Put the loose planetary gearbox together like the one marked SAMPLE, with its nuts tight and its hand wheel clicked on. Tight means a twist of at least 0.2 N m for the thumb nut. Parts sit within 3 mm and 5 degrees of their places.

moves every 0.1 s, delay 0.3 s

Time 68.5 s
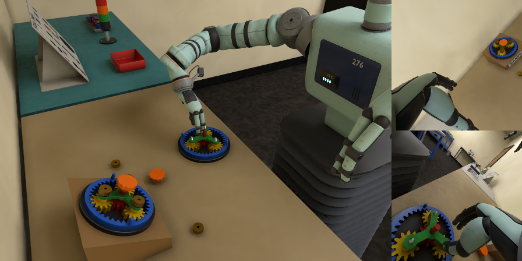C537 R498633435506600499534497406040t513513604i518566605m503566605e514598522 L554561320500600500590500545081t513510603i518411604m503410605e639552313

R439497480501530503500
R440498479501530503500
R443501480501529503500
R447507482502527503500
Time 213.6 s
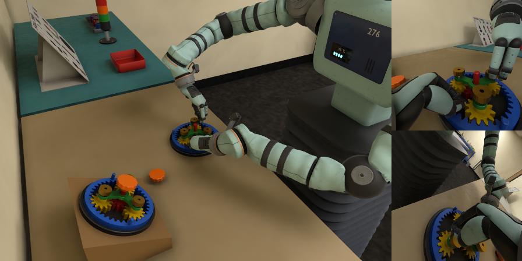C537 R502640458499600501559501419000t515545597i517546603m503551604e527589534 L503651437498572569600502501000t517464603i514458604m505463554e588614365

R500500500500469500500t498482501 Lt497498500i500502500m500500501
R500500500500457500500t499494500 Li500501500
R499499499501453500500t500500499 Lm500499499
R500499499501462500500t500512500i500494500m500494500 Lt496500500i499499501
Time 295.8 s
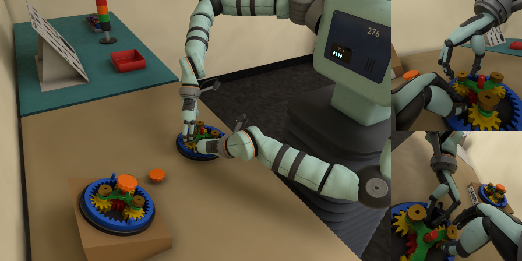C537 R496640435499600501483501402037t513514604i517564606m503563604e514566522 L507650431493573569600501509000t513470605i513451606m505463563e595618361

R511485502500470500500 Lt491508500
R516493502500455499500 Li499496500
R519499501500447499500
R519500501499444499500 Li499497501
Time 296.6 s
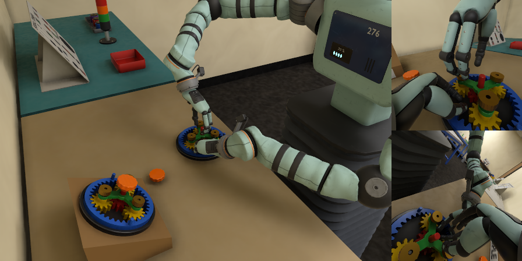C537 R506633436498600500572501431035t513515604i518563606m503563605e511569513 L507650431494573568600500509001t514470604i513450605m505463563e595617361

R513504502501460500500 Lt491505501i499498501
R509514502501473500500
R504517501501484500500
R501513501 Lt491505500
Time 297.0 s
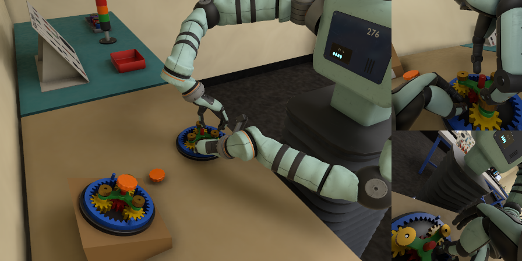C537 R514633437499600498600501503035t513515604i518563606m503563605e509570500 L507650431493573569600500509001t514470605i513450606m505463563e595618361

R500507501 Li499499500
R500503501 Li498499500
hold
hold
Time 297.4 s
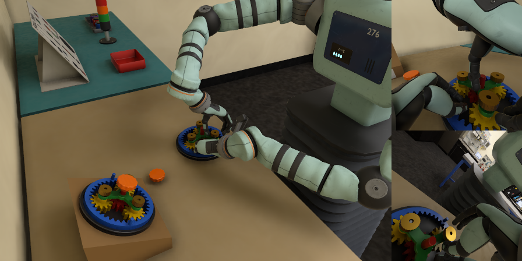C537 R516639437500600499597500523035t513515604i518563606m503563605e509574496 L507650431493573569600501509000t514470605i513451606m505463563e595618361

hold
Re501504500 Lt491504500i499500500
Re504517503
R500499500e508527504
Re509529503
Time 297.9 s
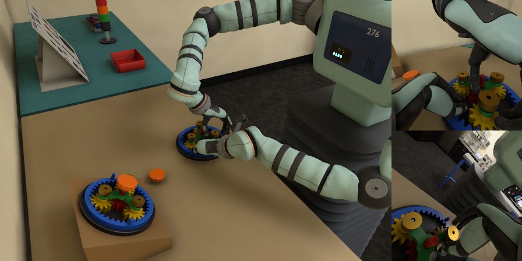C537 R516640438500600499597500523035t513515604i518563606m503563605e509574496 L507650431493573569600501509001t514470605i513451606m505463563e595618361

Re510528501 Lt491503500
Re510526500 Li499500500
L502509501
Li499501500
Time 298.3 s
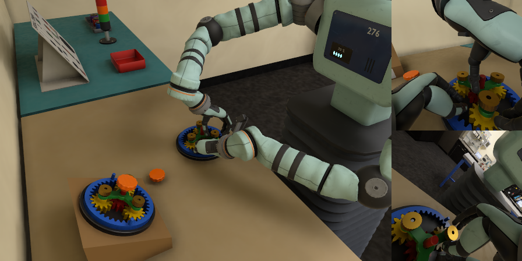C537 R516639438500600499597500522035t513515604i518563606m503563605e512584497 L507650431493573568600501509001t514470605i513451606m505463563e595618361

hold
Lt492502500
hold
R500499501500499500500t500505500i500494499m501495500
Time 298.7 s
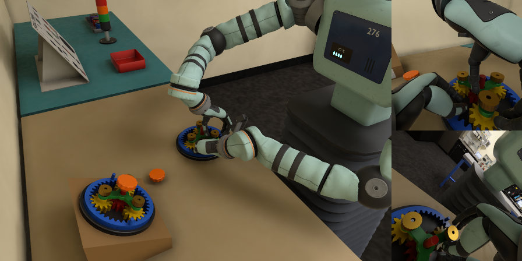C537 R516640437500600499597500522035t513515604i518563606m503563605e515590498 L507650431493572569600501509001t514470605i513451606m505463563e595618362

R501499500t500510500i500489499m501490500
R501499500500499501500t500503500i500497500m501500500
R499500501t500499500i500500501m500499500 Lt492501500i499501500
R499501502500504500500i500496500m500496500 Li499502499
R500500501500514500500t500505499i500497499m500497500
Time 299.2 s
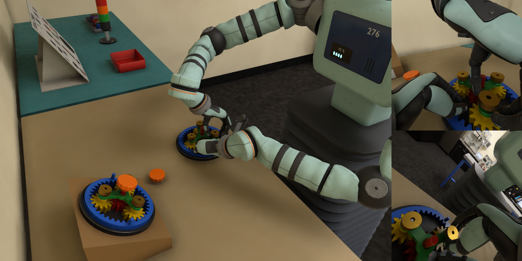C537 R516640437499600499597501524024t513520605i518556605m504557605e515590497 L507650431493572569600501509001t514470605i513451606m505463563e595618362

R500499501499526500500t501511498i500494498m500497499
R499499501499539500500t501513498i500494498m500498499e511514528
R500499501500547500500t501509498m500499499
R500499501499549500500t502509498i499493498m500498499
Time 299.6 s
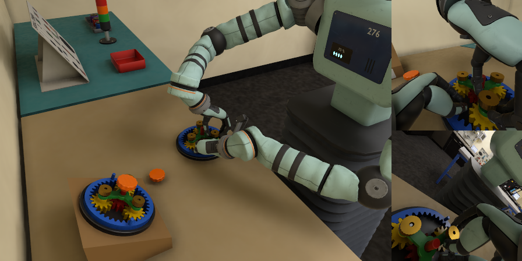C537 R516640438499600499600501502022t512521604i518555605m504555605e516592502 L507650431493572569600501509000t514470605i513451606m505463563e595618361

R500499500499550499500t503510497i499492498
R500499501499550499500t503511497 Lt492502499
R500499501499550500500t503512497i499491497m500496499e522510534 Li500503499
R500499500499550500500i499490497
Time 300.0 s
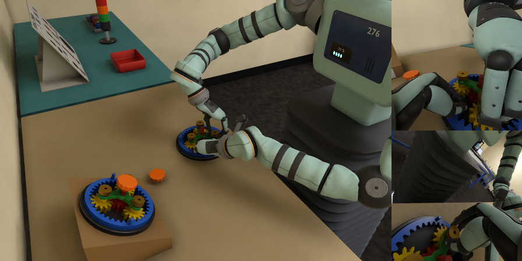C537 R516640438498600500581502442020t512523604i518555605m504555604e521596514 L507650431494573569600500509000t514470605i513451606m505463563e595618361

R500499500499549500500e520509522
R500499500499547500500 Lt492501500
R500498500499546500500e518517506
R501498501500545500500
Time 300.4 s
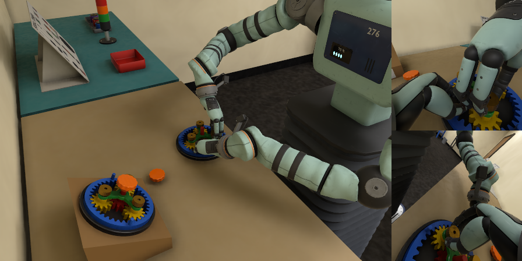C537 R515640438499600501510501400019t513523604i517555605m504554604e532601530 L507650431493573568600501509000t514470604i513452605m505463563e595618362

R501498501500541501500t501507499i500494499m500498500 Lt492501500
R500498501500532501500t500501500i500499500m500499500e514522488
R500498501500511501500t500499500i500501500m500501500
R500499501500478501500t500498499m500501499 Lt491500500i499501500
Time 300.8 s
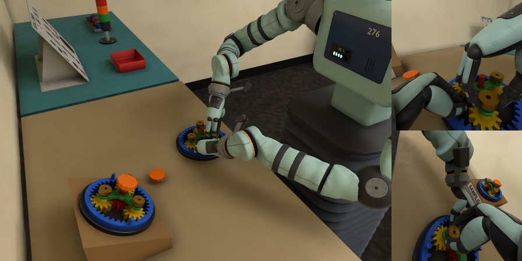C537 R515640438500600501446501416019t513523604i517556605m503554605e539609530 L507650431494573569600500509000t514470604i513452605m505463563e595618361

R500500501501455500500t500498499i500501499m500502499 L501509501
R500500501501448500500t500497500i500502500m500502500e478470506
R499499500500447499500t500495500i500505499m500506500
R499499500500445499500t500495501i500506500m500507501e478485484
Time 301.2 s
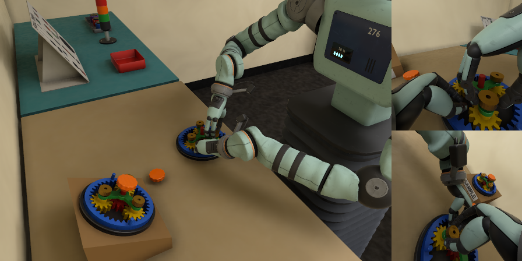C537 R515640438499600501466501406024t513521604i518558605m503557605e536605532 L507650431493573569600500509000t514469605i513452605m505463563e595618361

R499499500500443499500i500504500 Lt491502500
R499499499500442499500i500501500m500502500
R499498499500441499500t500506500i500495500m500494500 Li499500500
R500498500500441499500t500506500i500489500m500488500 Lt491502499
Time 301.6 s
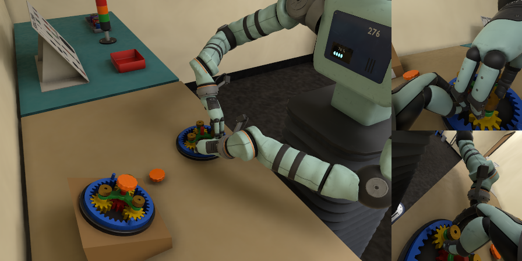C537 R515640438498600501546502411035t513516604i518564605m503563605e527597526 L507650431494573568600500509000t514469605i513452605m505463563e595618361

R501498500500441500500t500506500i500490500m500490500
R500498500501441500500t500504500i500495500
R500498500501457500500t500501500i500500499m500499500
R500499500501489500500t500507498i500497499m500498499e499500490 Li499499500
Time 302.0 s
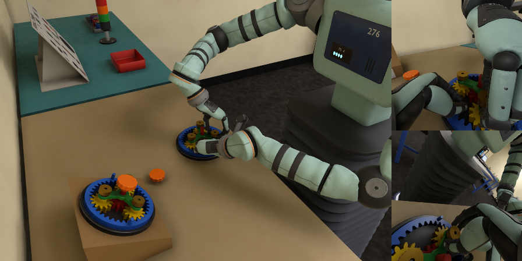C537 R516640438499600499598501480022t513521605i518555605m503555606e517592508 L507650431494573569600500509000t514470604i513453605m505463563e595618361

R500499500501518500500t500512497i500493498m500497498 L502509501i499498500
R500499501500538500500t500513496i500492498m500496498
R500499501499547500500t501514496i499492498m501495498
R500499500499549500500i499492498
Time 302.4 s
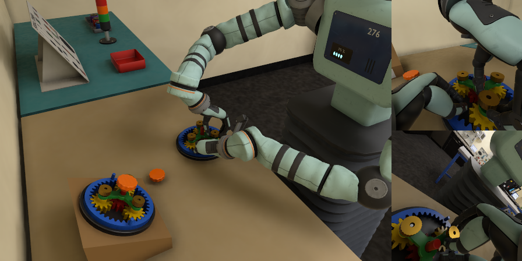C537 R516640438499600499600501509020t513522604i518555605m503554605e515590500 L507650431493572569600501509000t514470604i514453605m505463563e595618362

R500498500500550500500
R500498500500550500500t502513497e520509536 Li499498501
R500499500499550500500
R500499500499550500500 Lt490501500
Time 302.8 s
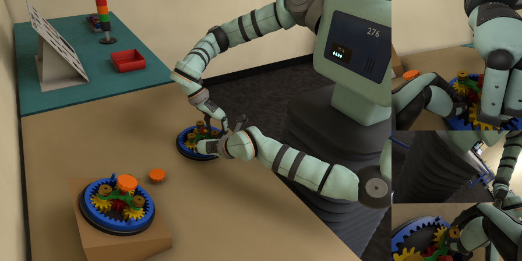C537 R516640438499600501575502434019t512523604i518554605m504554605e522595518 L507650431493573569600501509000t514470604i513452605m505463563e595618361

R500499500499549500500e519508523
R500499500499547500500
R500499501499545500500e518517507
R500499501499545501500
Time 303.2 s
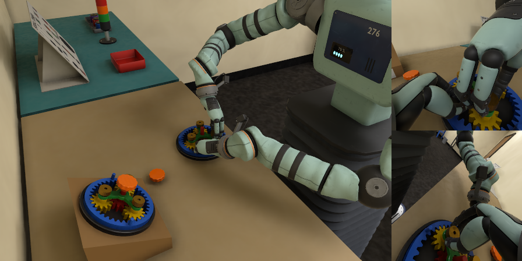C537 R515640438499600501518502402019t512523604i518555605m504554605e528597528 L507650431493572569600501509000t514469604i513452605m505463563e595618362

R500499501500541501500t501507498i500495498m500497499 Li498497501
R500499501500532500500t500501500i500499500m500499500
R500499500500511500500t500499500i500501500m500501500 Lt490502500
R500499500501478501500t500498500m500501500
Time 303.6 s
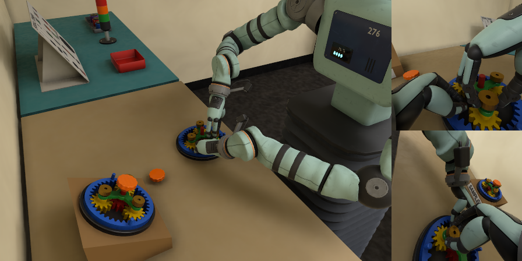C537 R515640438500600501446500416019t512523604i518555605m504554605e537607531 L507650431493572569600501509000t514469605i513452605m505463563e595618361

R500500501501455501500t500498500i500502500m500502500e483471513
R499499501500449500500t500497500i500502500m500502500 Lt490503499i499496500
R499499501500447499500t500494500i500507500m500507499e479477495
R499499500500445499500i499506500
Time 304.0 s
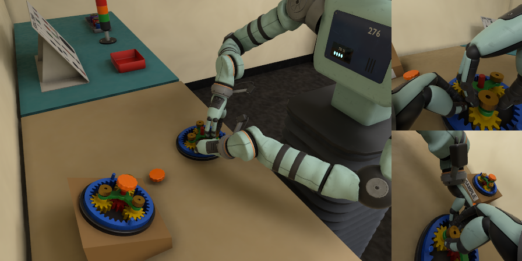C537 R515640438499600501466501406024t512521604i518557606m504557606e535603532 L507650431493572569600501509000t514469605i513452606m505463563e595618362

R499498499500443499500i499504500 Lt490503500
R499498499500442499500m500501500e478494464
R500498499500441499500t501506500i500493500m500495500
R500499499500441500500i500489500m500489500
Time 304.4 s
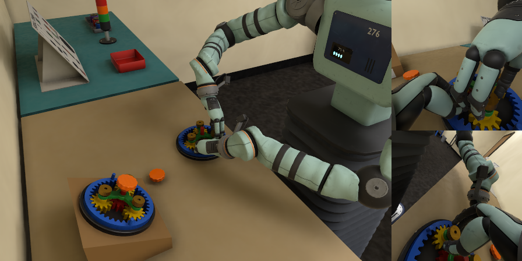C537 R515640438498600501546501411035t512516604i518563606m503563605e525595526 L507650431493573568600501509000t514469604i513452605m505463563e595618361

R500499499501441500500i500494500
R500498500501441500500t500504500i500494499m500495500
R500498500501457500500t500502500i500497499m500501500
R500499500501489500500t500507498i500494498m500500499 Lt489504500
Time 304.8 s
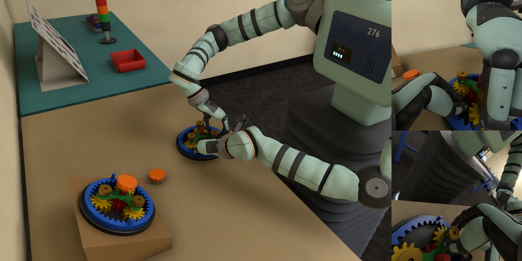C537 R516640438499600499598501480023t513520605i518556606m503555605e517592507 L507650431494573569600500509000t514469604i513452605m505463563e595618361

R500499500501518500500t500512497i500491498m500498499
R500499501500537500500t499509497i500493498m500498499 Li498497501
R500499500500547500500t500505499i500496499m501500500e513513536
R500499500500550500500t501506499i499495499
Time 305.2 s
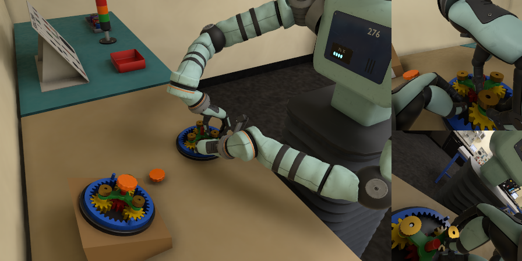C537 R516640438499600499600501502020t513522604i518554605m503554605e515590502 L507650431494572569600500509000t514469604i513452605m505463563e595618361

R500499500499550500500t502508499m500499500
R500499500499550500500t502509498i499493498 Li498496501
R500499500499550500500t503511497m499498499
R500500500499550500500t503512497i499491497m500497499e519505529
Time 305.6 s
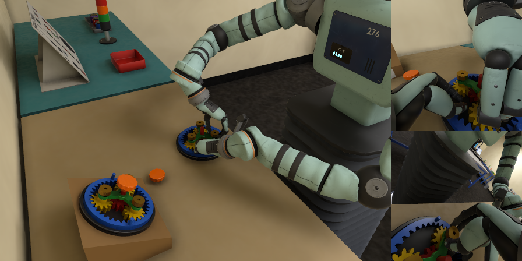C537 R516640438499600501581501441020t512522604i518554606m504555605e519593514 L507650431494573569600500509000t514469604i513452605m505463563e595618361

R500499500499548500500 Lt489504500
R500499501499546500500e517511515
R500500500499545500500
R500500500500545500500e517525498
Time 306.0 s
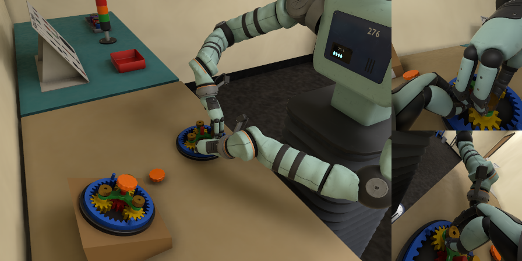C537 R515640438499600501509501400019t512523604i518554605m503554605e529596531 L507650431493573569600501509000t514469604i513452605m505463563e595618361

R500499501500541500500t501506499i500495499m500498500 Li498495502
R500500501500532501500t500501500i500499500m500499500
R500500501500521501500t500499500i500501500m500501500
R500500501500510501500t500498500i500501500m500502500 Lt489504500
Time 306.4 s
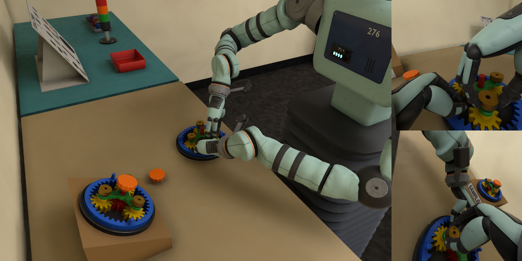C537 R515640438501600500446501416019t512523604i518555606m503555605e536605531 L507650431493572569600501509000t514469604i513452605m505463563e595618361

Rt501498500i500502500m500502500
R500499500501500500500t501497500i500502500m500503500
R500499500t500494500i499507499m500506500 Li498493501
Rt500495500 Li498493500
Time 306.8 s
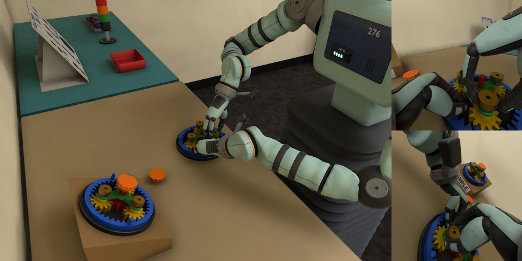C537 R515640438499600500431499428024t512521604i518557606m503557605e538609529 L507650431493572569600501509000t514469604i513453606m505463563e595618362

Rt500497500i500504500m500504500
R500500500500490500500i500501500
R499500499501468499500 Li498494501
R499500500501453499500 Lt489506500
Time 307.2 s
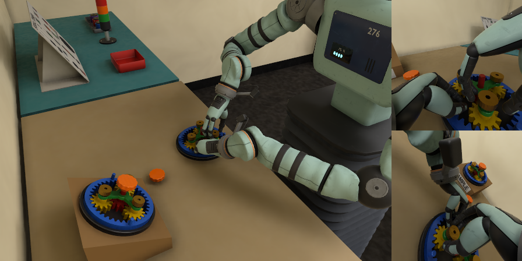C537 R515640438500600500431500428035t512516604i517564605m503562605e538609528 L507650431493572569600501509000t514469604i513451605m505463563e595618361

R498499500500450499500e482470505
R497499500500449499500 Li498495501
R498499500500446499500e481486484
R499498500499443499500 Lt489506501
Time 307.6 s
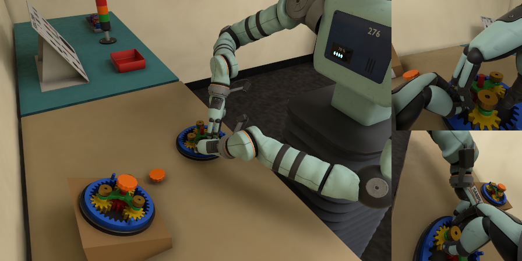C537 R516640438499600502484502401035t513516604i517563605m503563605e531597532 L507650431494573569600500509000t514469604i513451605m505463563e595618361

R499497499499442498500
R499498499500441499500t500505500i500495500m500495500
R500499499500441499500t500511500i500490500m500489500
R500499499501441499500t500504500i500498500m500499500 Lt489507500
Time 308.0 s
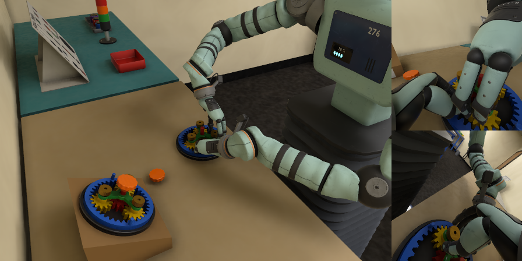C537 R515640438499600501555502416035t513516604i517563605m503563605e525594526 L507650431494573569600500509000t514469604i513451605m505463563e595618361

R499499500501441500500t500499500i500499500m500499500 Li498496502
R499498500500457500500i500495500m500496500 Lt489507500
R500498499501489500500t500505499i500496499m500496499 Lt489507500
R500499500501519500500t501511498i500493499m500496499
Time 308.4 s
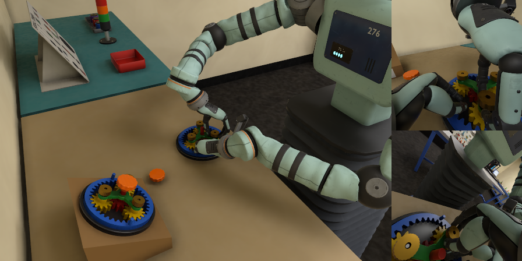C537 R516640438499600499600501501026t513520605i517558605m503558605e515589502 L507650431494572569600500509000t514469604i513452605m505463563e595618361

R500499501500538500500t501515496i500492497m500497498e508511527
R500499502500547500500 Li498493501
R500499502500551500500t502513497i499491497m500497499
R501499501500551500500t504513497
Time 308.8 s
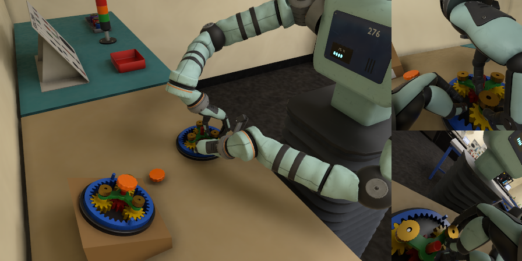C537 R516640437499600500600501494020t512522604i518556605m503554605e514588502 L507650431493572569600501509000t514470604i513453606m505463563e595618362

R501499500500551500500 Lt490505501i498492501
R500499500499551500500e519505535
R500499500499550500500
R501499500499548500500 Lt490506500
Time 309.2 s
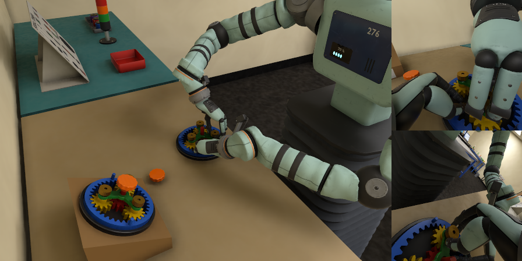C537 R515640437499600502568502426019t511523604i518555605m503553604e520592518 L507650431493572569600501509000t514470604i513453606m505463563e595618361

R501499500499546500500e515510515
R501499500500544500500
R501499500500544501500e515524498
R501499499499541501500t502507499i500495499m500499500
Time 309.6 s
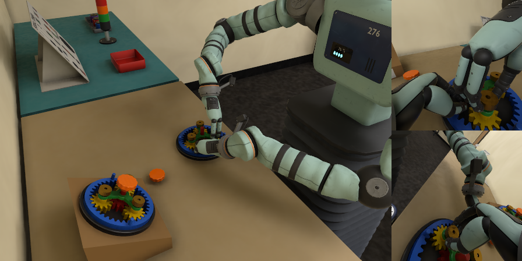C537 R515640438500600502499502400019t511523604i517555605m503553604e527593531 L507650431494573569600500509000t514469604i513451605m505463563e595618361

R501499499499533501500t500501500i500499500m500499500
R501499500500511500500t500499500i500501500m500501500
R501500500501478500500t501499500i500502500m500502500
R500500500501455500500t501498500i500502500m500502500
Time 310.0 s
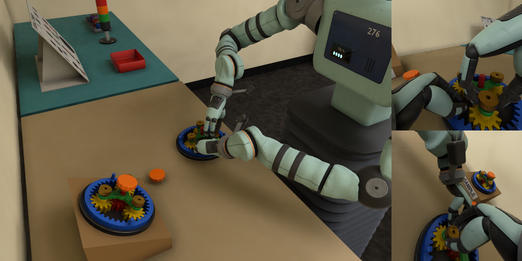C537 R515640438500600501437501422020t510522604i518556605m503553605e535605530 L507650431494573568600500509000t514470604i513452605m505463563e595618361

R500499500500449499500t501497500i500502500m500502500
R499498500499449499500t501494500i500506500m500507500e483478495
R499499500499446499500i500504500m501508500
R499499500499443499500t501497500i500503500m501505500
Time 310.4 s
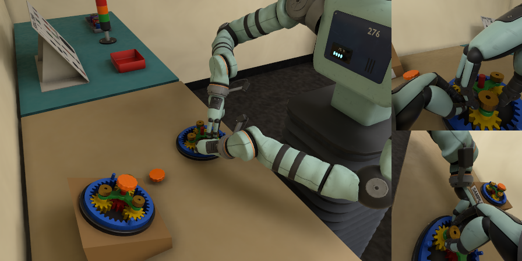C537 R515640438500600502476502403024t511521604i518558605m503556605e531598532 L507650431493573569600501509000t514470604i513452605m505463563e595618361

R499498499500442499500
R500498499500441499500t501507500i500495500m500494500
R500499500500441499500t500506500i500490500m500489500
R500499500501441499500t500506500i500495500m500493500
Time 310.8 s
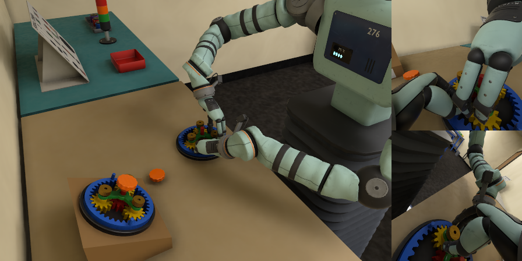C537 R515640438499600501564501423035t512516604i518563605m504563605e521590522 L507650431493573568600501509000t514470604i513452605m505463563e595618361

R500498499501441500500t500505500i500494500m500495500 Lt491505501
R500498499501456500500t500502500i500498500m500500499
R500498500501489500500t500507498i500495498m500498499
R500499501501519500500t500512497i500491497m500497499
